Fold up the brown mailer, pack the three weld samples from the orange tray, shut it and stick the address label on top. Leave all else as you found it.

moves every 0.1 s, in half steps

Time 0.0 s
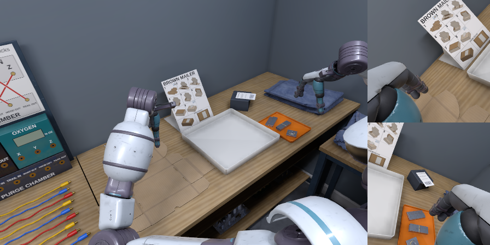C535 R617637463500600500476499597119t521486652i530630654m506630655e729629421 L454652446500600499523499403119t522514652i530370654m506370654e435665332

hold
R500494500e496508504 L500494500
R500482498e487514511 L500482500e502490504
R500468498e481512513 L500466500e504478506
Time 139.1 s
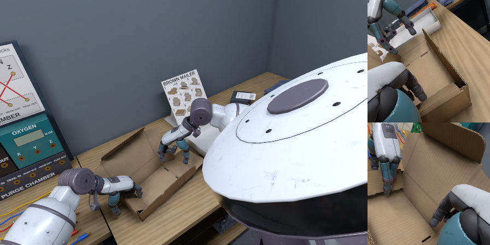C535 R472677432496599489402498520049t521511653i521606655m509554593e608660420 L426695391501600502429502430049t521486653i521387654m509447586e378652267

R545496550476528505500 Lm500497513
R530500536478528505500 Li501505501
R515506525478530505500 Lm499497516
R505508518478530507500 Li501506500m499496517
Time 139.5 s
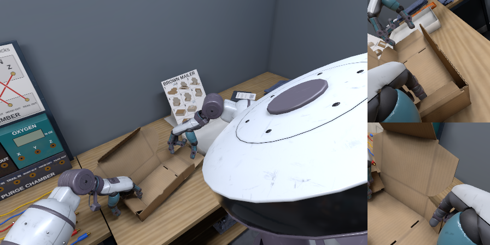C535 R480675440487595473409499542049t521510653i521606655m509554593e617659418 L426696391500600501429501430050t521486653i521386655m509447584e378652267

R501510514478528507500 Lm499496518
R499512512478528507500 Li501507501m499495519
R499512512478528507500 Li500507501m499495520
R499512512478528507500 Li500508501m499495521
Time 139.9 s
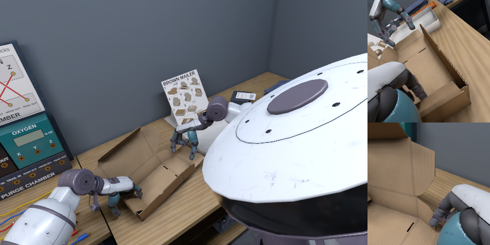C535 R480676442475589462420503560049t521510653i521606655m509554593e620662415 L426696391500600501429501429050t521486653i522386654m509447584e378652266

R501512510478528507500 Lm498494522
R501512510478528507500 Li500509501m498494523
R499512510478528507500e517506487 Li500502500m499496517
R499512510476528507500 Li501500500m500496515
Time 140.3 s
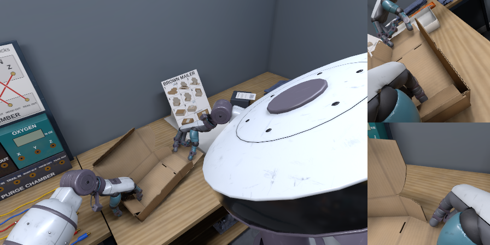C535 R481678443462580454433510574049t521510653i522606655m509554593e624664411 L427697391500600501429501430048t521486653i521394655m508443598e379653267

R498510508480526505500 L494534494i501498500m500497513
R498508506486520503500 Li501497500m499498511
R498508504492512502500 L494534494494500498500i500497500m499500508
Li500496500m499502505
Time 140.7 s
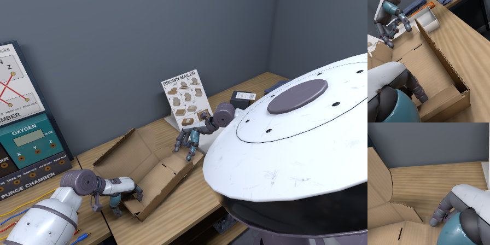C535 R481678444453574452443517581049t521510653i522606655m509554593e626665409 L427697391500600501428501430049t521486653i522392655m508441603e379653267

Li500496499m500503504
Li500495499m500504502
Li499494499m500505501
Li499493500m500505499
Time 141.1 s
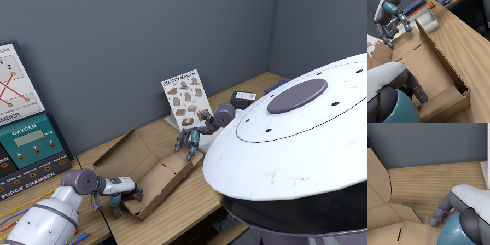C535 R481679444452573452444517581049t521510653i522605655m509554593e626666409 L427697391500600500428501430049t521486653i522393654m508442603e379653267

Li499492500m501506499
R492506502 L492534492i499491500m501506497
Li499490499m501506496
R492504502i499500500 Li499488499m501507494
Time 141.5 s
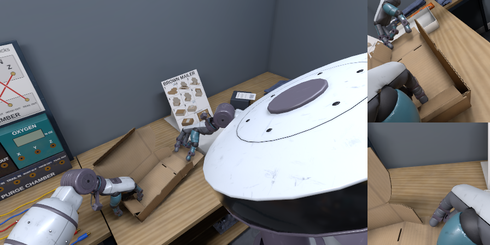C535 R480679444452573452444517581049t521510653i522605655m509554593e626666409 L427697391501600500428501431048t521486653i522394655m508442603e379653268

Li499487498m501507493
Li500486498m501508492
Li500485498m500507492
Ri501500500 Li500485499m500505492
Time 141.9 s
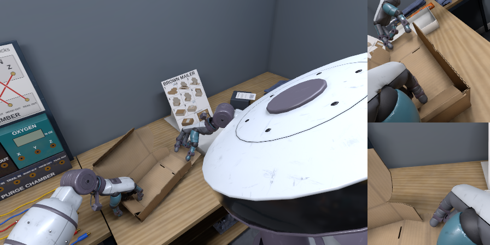C535 R480679444452573452444517581049t521510653i521606655m509554593e626666409 L427698391501600500428501431048t521486653i521392654m509444598e379653268

Rt500495501i501508499m500501505 Li501486499m500506493
Rt500477498i503526493m498513524 Lm500506492
Rt502460490i506542484m497552545
R498502500t498457481i507539481m497583537 Li501498500m500504497
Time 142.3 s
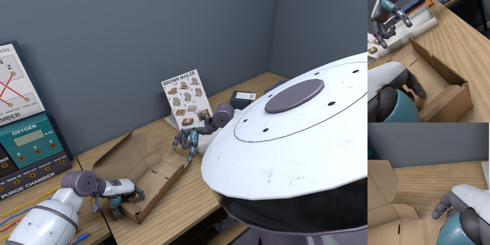C535 R479679445452573452444517581091t522488651i524631648m506569621e625666409 L426701390501600498428499430053t521487653i522378653m508450588e379654267

Rt499469481m498589512 Li500508501m501501499
Rt498484487i503514490m501556494 Lt500499500i500512501m501500501
Rt501492492m501526491 Li500511501m501499502
Li500509501m500498502
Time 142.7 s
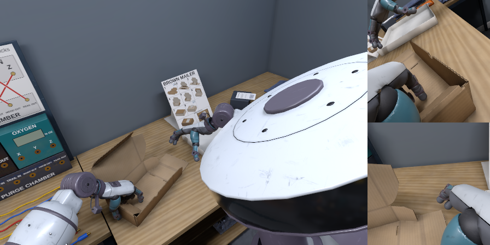C535 R480679444452573452444517581119t520457632i529658632m505657633e626666409 L426701390501600498429500430049t521488653i521386654m509451587e379654267

Rt501499498 Lt501497500i500508501m500498502
Lt500502500i500505500m499496505
Li500505500
Li500505500
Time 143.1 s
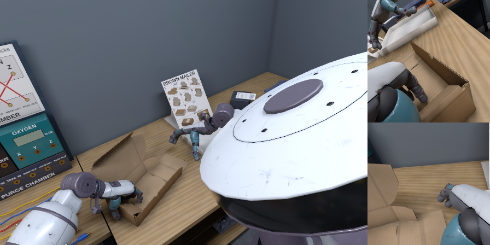C535 R480679444452573452444517581119t521456630i530659631m506660632e626666409 L426701390502600499429500430051t521490653i521391654m509447592e379654267

Lt500501500i500506500m500499501
hold
Lt500501500i500506500
R490500501498498500500 Lt500491500i501511501m500500499
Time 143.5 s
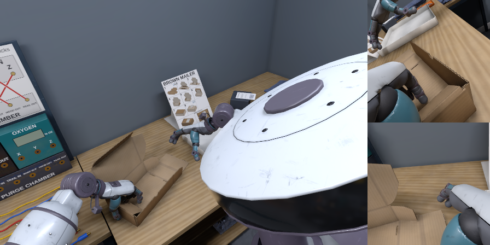C535 R480679445452573452444517581119t521456630i530659631m506660632e626666409 L426701390502600499429500430051t521491653i521393654m509446593e379654267

R466500504492492502500 Lt502476498i503524499m500500497
R438498508488486505500 Lt503463494i505536494m500501496
R410498511484478507500 Lt502468495i504528495m500500496
R402500506484478509500 Lt501472494i502517496m500500496
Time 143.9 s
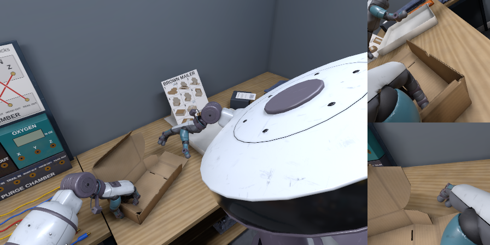C535 R468678445455568442436521574119t521456630i530659631m506660632e612670413 L426701390501600498429500430024t523477653i524420652m509445589e379654267

R417512489488484509500 Lt500480496i500506499m500500496
R442526469494492506500 Lt499487498i499500501m500500496
R461536456 Lt499492499i499497501m500500496
R471540450502500502500 Lt499494499i499495501m500500496
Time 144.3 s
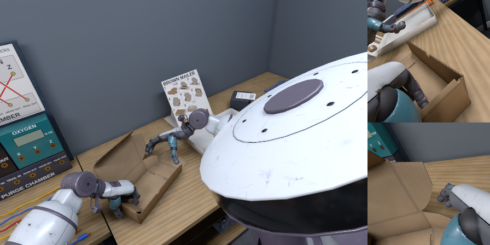C535 R454683438458563434429522567119t521456630i530659631m506660632e599675413 L426701390501600498429499430026t523476653i523418653m508444584e379654267

R479536449502500502500 Lt499496499i499494501
R485530455504500504500 Lt499497500m500501498
R490528461506500506500 Lt499498500i499494502m500502500
R494528466506500508500 Lm500502502
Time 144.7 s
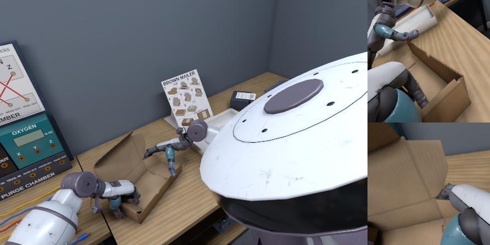C535 R451689429456564437428517567119t521456630i530659631m506660632e599680409 L426701390501600498429499430028t523478653i523416654m508444583e379654267

R497522478507500510500 Lt498498500i499494501m500502504
R499516488506500508500 Lt499498500m500501504
Lm500500505
Li499496501
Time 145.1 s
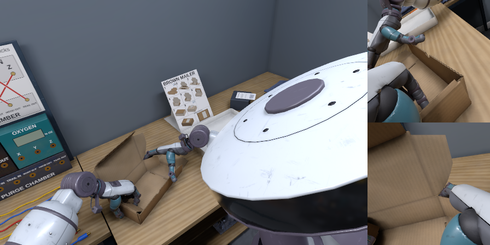C535 R451691427453564439428512568119t522455630i529662629m506660632e602683406 L426701390501600498429499430029t522478654i522412654m508445586e379654267

Ri501497503 Lm500500504
Ri501496503
R500506502500498500500i501497502m500497503
R505508510502492502500i500498501m500494506 Lm500500503
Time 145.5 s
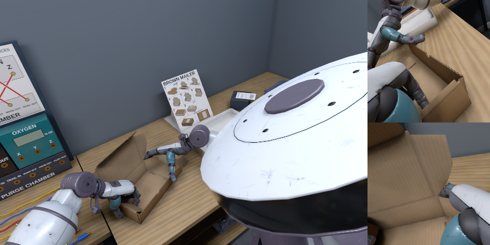C535 R451692427453564439427512568119t523455630i530660630m506659633e602683406 L426701390501600498429500430029t522478654i522412654m509445589e379654267

R505506516504490504500m500491509
R503504518502494504500m500498502 Lt499498500
R501502518t496504503i500498502m500502497
R499500516t496506504i500497502
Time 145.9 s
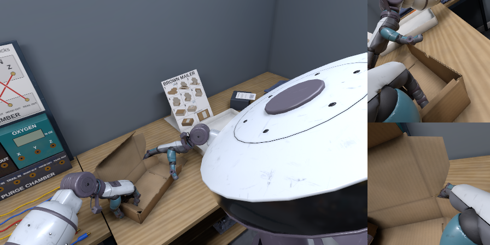C535 R452691430454564438425510565119t524455630i530659631m506656636e601682407 L426701390501600498429500430029t522477654i522411655m509445590e379654267

R499500512t497505503m500500498
R498500508
R498502508t498502502
hold
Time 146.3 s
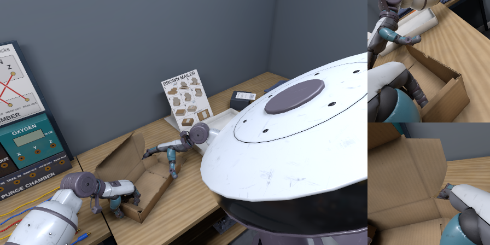C535 R451691431455564438425510565119t524457631i530657632m506656634e601682407 L426701390501600499429500430029t522477654i522410655m509445590e379654267

Rt498503502i500498501m500499501
R500502504i500499501
hold
R498502504500498500500i500499501
R492504502500494500500t497504503i500498502m500499501
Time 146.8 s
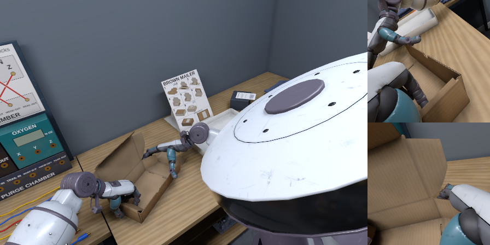C535 R451691431455564438424510565119t524457632i530657632m506655635e601682407 L426701390501600499429500430029t522477654i522410655m509445590e379654267

R490504503500492502500t497505503i500497502
Rt498506504m500499501
Ri500497502m500499501
R498504504t497502501i500499501
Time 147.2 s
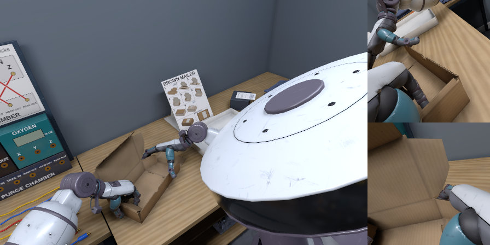C535 R450691431457564437423510563119t524460633i529656633m506654636e599682408 L426701390501600499429500430030t522477654i522410655m509445591e379654267

R498506506
R498506506
R498506506m500501500
Rt497502501
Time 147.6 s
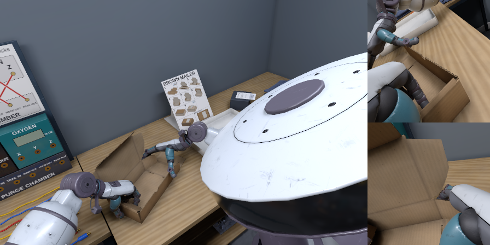C535 R450691432457564437423510563119t525459633i530655634m506654637e598682408 L426701390501600499429500430030t522477654i522410655m509445591e379654267

hold
hold
R500502502498498498500
R498500498496496494500
R496498500494496494500t497503502i500498502m500498501
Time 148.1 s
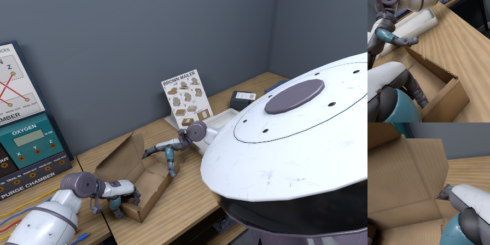C535 R450691432459564435423513562119t523460633i530656634m506654637e597681409 L426701390501600499429500430030t522477654i522410655m509445591e379654267

R496498504496498496500t499502502
R496498506t499503502e496490508
R496498506t500503502i500498502m500498501
R498500506502500504500t500504503i500497502m500498502
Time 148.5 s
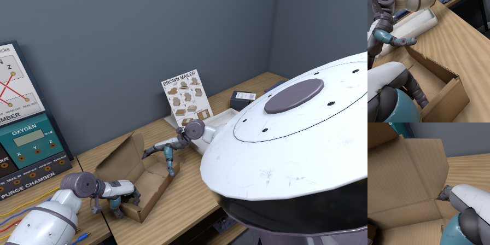C535 R450690432460564434422515561119t522463635i530654636m506653638e596679410 L426701390501600499429500430030t522477654i522410655m509445591e379654267

R500504506504500506500m500498502
R500506502504500506500t500504503i500497502m500498502
R500508502504500506500t499505503i500497502m500498501
Ri500497502m500498501
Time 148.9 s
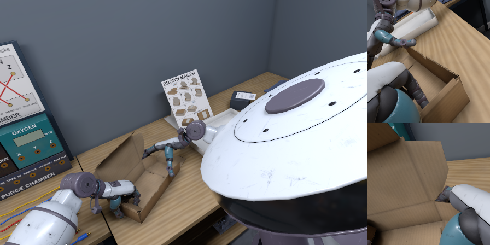C535 R449690433458564435422511562119t524465638i529651638m506650640e597680409 L426701390501600499429500430030t522477654i522410655m509445591e379654267

R498508500t497506504i500496502m500498501
Rt496507504m500498501
Rt496507504i500496502m500498501
Rt496504502i500498501m500499500
